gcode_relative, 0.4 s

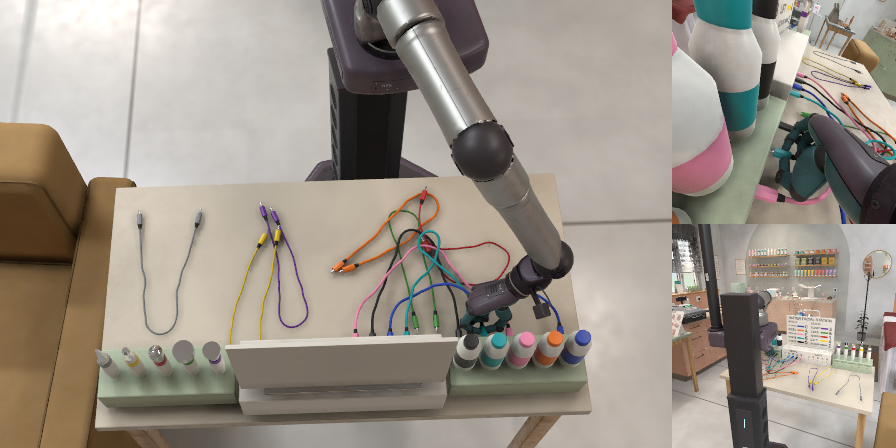R 559 84 829, 34 -9 -93, -26 -97 0, 1, tips 15 35 106, 19 56 108, 6 45 63, -10 43 55, -22 42 50. Base. Camera 1097 -319 2581, -44 8 -90, 22 98 -1

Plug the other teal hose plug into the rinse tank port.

G91 G1 X7.4 Y-0.5 Z-0.1 A0.0 B0.0 C0.0 S0.0
